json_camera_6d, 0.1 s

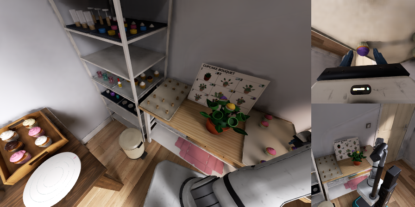R 785 251 568, 33 59 74, -18 -73 66, 62. Base. Camera 641, 0 -68 -74
{"arm": {"position": [0.785, 0.251, 0.568], "rotation": [-0.926, 0.353, 0.133, -0.181, -0.725, 0.664], "gripper": 0.062}, "base": [0.000, 0.000, 0.000]}

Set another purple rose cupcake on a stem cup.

{"arm": {"position": [0.790, 0.257, 0.576], "rotation": [-0.921, 0.365, 0.134, -0.190, -0.723, 0.664], "gripper": 0.022}, "base": [0.000, 0.000, 0.000]}
